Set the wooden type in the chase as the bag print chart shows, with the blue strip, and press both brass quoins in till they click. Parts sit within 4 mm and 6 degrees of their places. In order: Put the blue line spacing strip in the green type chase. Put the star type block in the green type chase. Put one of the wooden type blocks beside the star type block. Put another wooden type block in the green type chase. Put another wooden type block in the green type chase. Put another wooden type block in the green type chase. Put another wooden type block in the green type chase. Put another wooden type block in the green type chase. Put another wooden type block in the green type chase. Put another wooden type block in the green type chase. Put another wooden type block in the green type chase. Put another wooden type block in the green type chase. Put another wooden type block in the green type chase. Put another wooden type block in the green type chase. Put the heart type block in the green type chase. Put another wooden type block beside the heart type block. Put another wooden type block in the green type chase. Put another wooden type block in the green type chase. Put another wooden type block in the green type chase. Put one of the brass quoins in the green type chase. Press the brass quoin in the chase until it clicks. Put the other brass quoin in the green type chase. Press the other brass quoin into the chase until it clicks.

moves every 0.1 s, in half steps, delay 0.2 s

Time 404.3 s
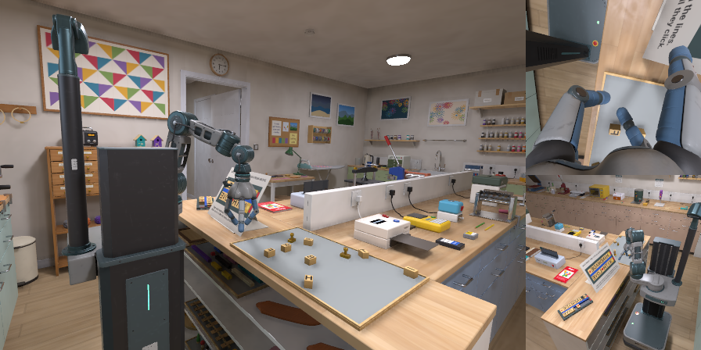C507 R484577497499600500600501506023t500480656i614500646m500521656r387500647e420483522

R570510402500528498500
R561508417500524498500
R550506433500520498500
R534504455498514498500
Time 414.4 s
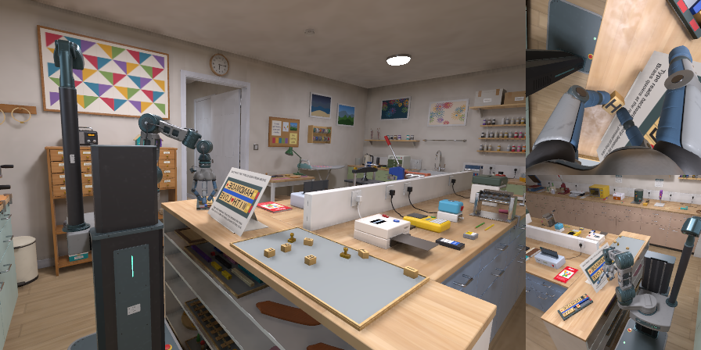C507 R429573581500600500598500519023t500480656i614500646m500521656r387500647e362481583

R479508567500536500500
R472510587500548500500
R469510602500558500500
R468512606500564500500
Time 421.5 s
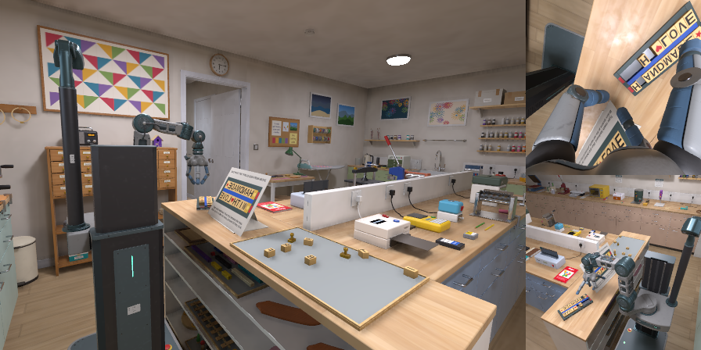C507 R408559627500600501597500526026t500478657i624500638m500522657r376500638e348481590

R500500500500500500500
hold
hold
B499500500
B495500500
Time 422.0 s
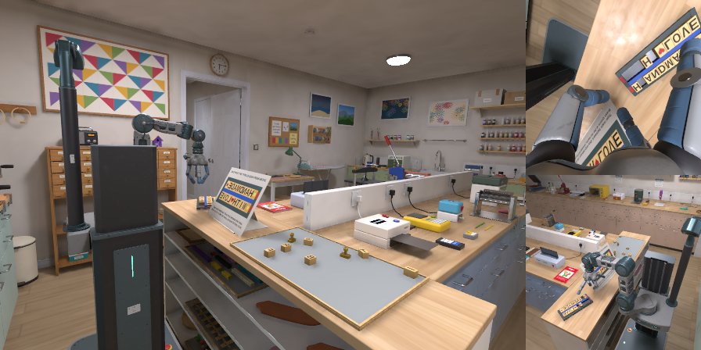C507 R408558627500600500595500530026t500478657i624500638m500522657r376500638e348481590

B489500500
B483500500
B478500500
R500500498 B473500500
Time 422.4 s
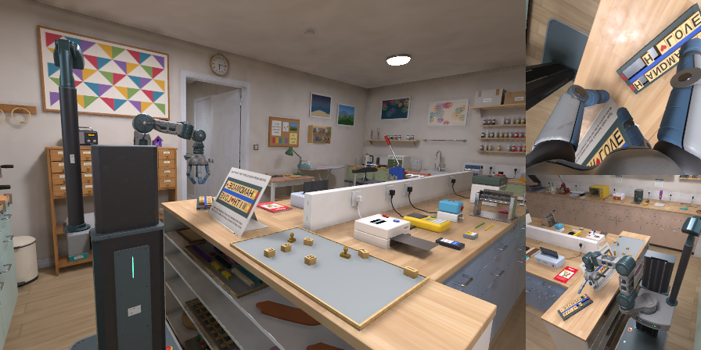C507 R410558624500600500595500530026t500478657i624500638m500522657r376500638e349481588

B467500500
B462500500
B457500500
B453500500
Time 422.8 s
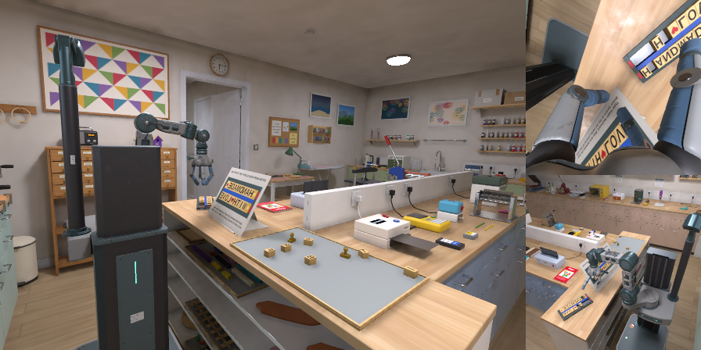C507 R418558614500600500595500530026t500478657i624500638m500522657r376500638e356481578

B449500500
B444500500
B441500500
B438500500
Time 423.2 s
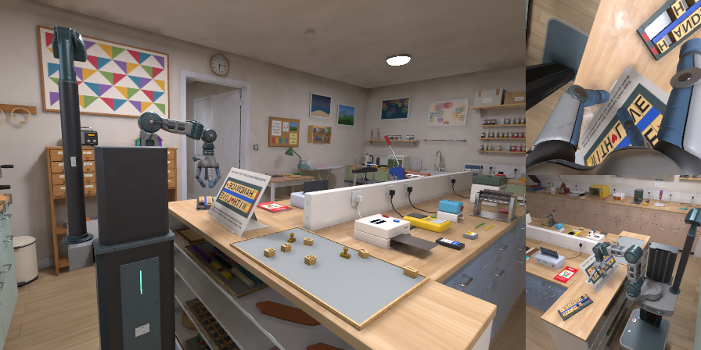C507 R431558597500600500595500530026t500478657i624500638m500522657r376500638e369481562

B435500500
B432500500
B431500500
B430500500
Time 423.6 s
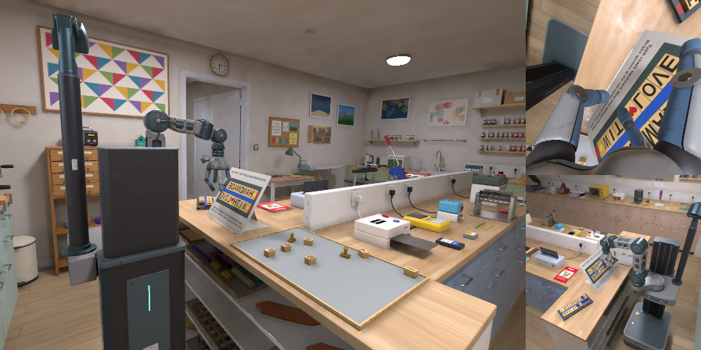C507 R448558574500600500595500530026t500478657i624500638m500522657r376500638e385481540

B428500500
B427500500
B428500500
B428500500
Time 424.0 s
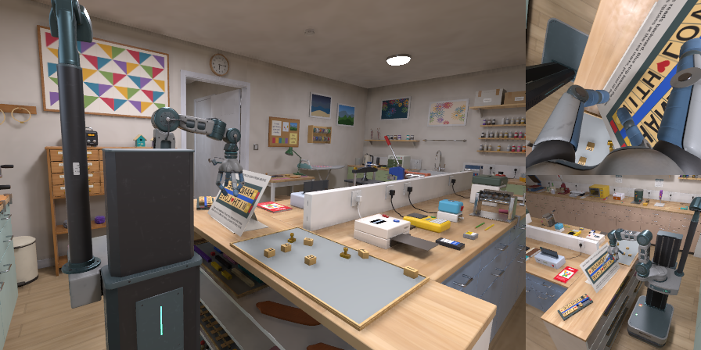C507 R467558549500600500595500530026t500478657i624500638m500522657r376500638e404481515

B429500500
B430500500
B431500500
B433500500
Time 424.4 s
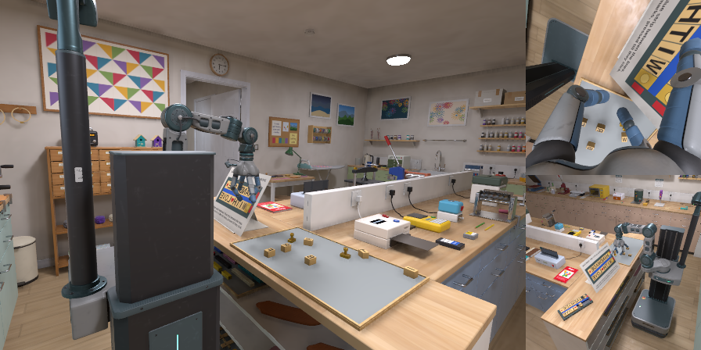C507 R487558524500600501595500530026t500478657i624500638m500522657r376500638e424481490

B436500500
B440500500
B443500500
B446500500
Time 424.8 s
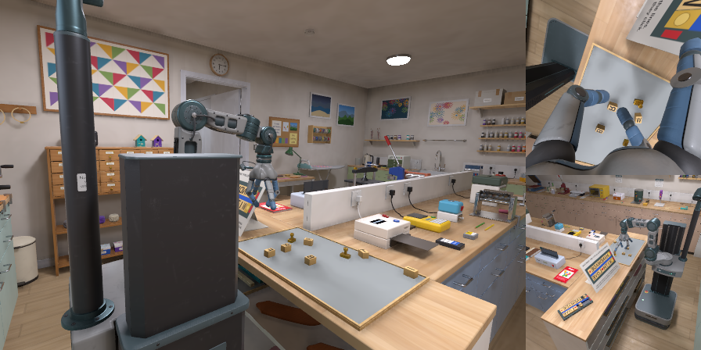C507 R505558500500600501595500530026t500478657i624500638m500522657r376500638e442481466

B450500500
B455500499
B460500500
B464500500
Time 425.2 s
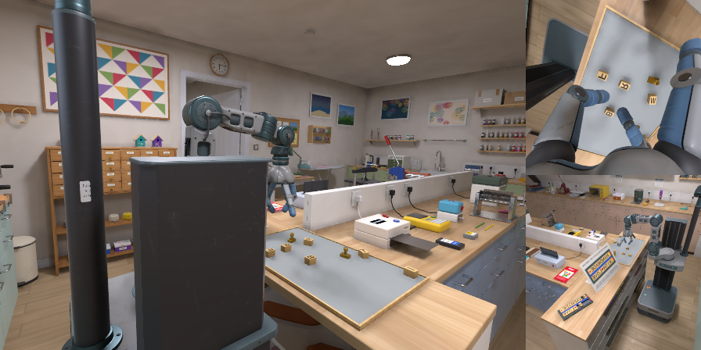C507 R519558482500600501595500530026t500478657i624500638m500522657r376500638e456481447

B469500500
B475500500
B480500500
B486500500
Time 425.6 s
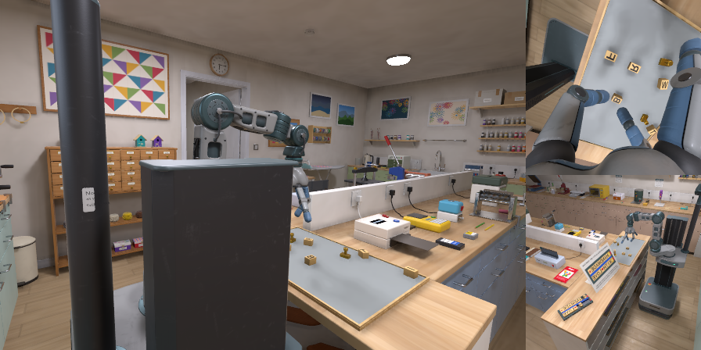C507 R528558470500600501595500530026t500478657i624500638m500522657r376500638e466481434

B492500500
hold
hold
hold
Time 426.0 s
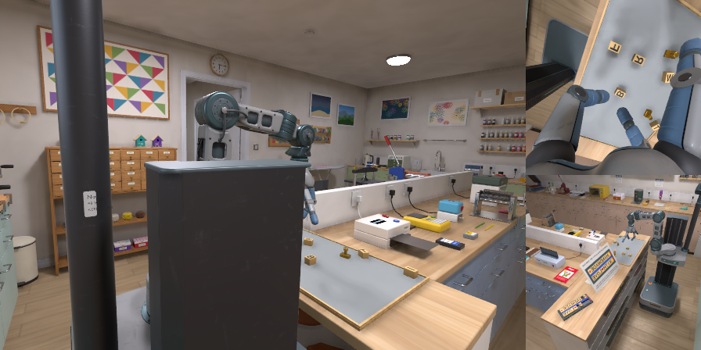C507 R531558465500600501595500530026t500478657i624500638m500522657r376500638e470481429

hold
R511504502
R527508505500502500500
R553516510500504500500
R574524514500506500500
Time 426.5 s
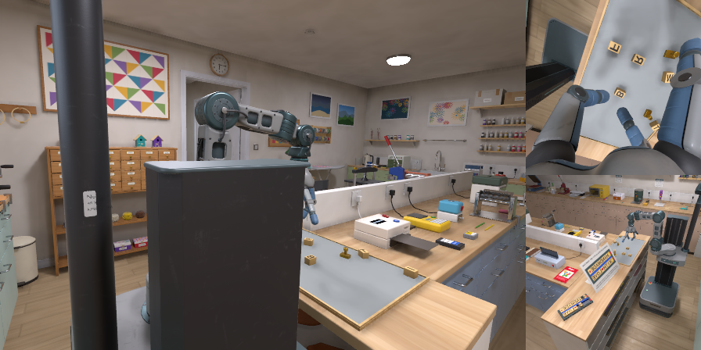C507 R532559466500600500595500530026t500478657i624500638m500522657r376500638e471481429

R593530518500506500500
R604534520500506500500
R608536519502506500500
R608534519502508498500
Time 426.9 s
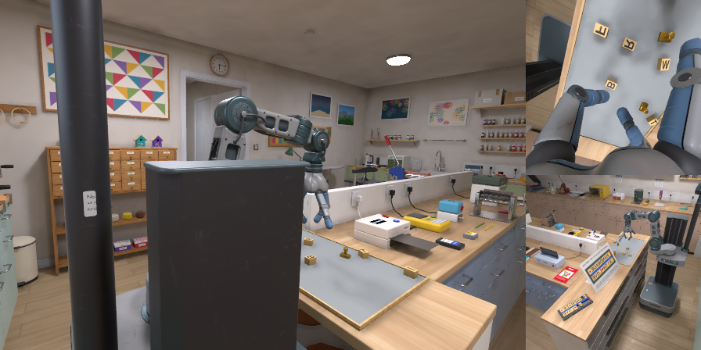C507 R546563469499600500596501527026t500478657i624500638m500522657r376500638e485483434

R608534519502508498500
R608534521502506498500
R608534519502506498500
R602532519502506498500
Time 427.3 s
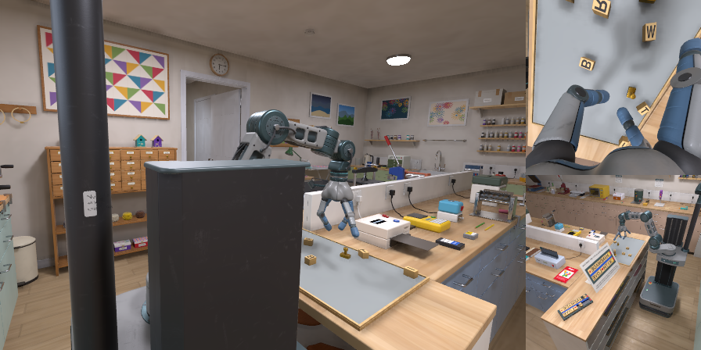C507 R569570473499600500598501521026t500478657i624500638m500522657r376500638e507491440

R587528517502506498500
R570522513502504498500
R547514509502504498500
R527508505
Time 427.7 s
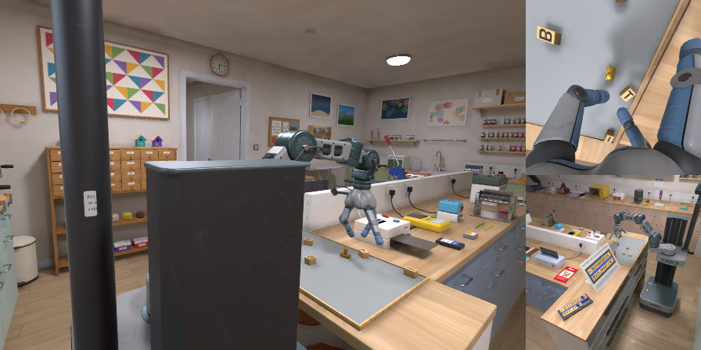C507 R590577477499600500599501517026t500478657i624500638m500522657r376500638e527504444

R513502504
R504500501
hold
hold
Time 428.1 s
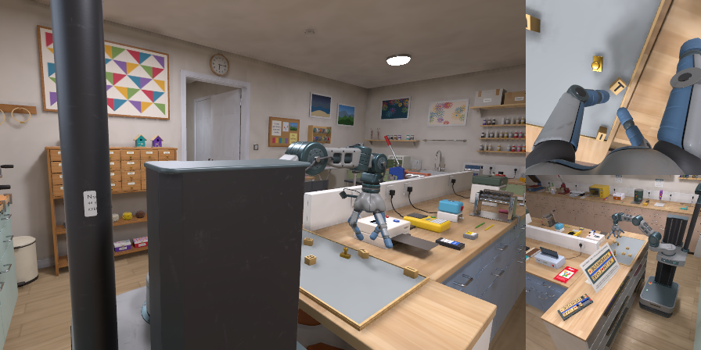C507 R597579478500600500599500516026t500478657i624500638m500522657r376500638e533510444

hold
R499512506
R498526511
R497540515
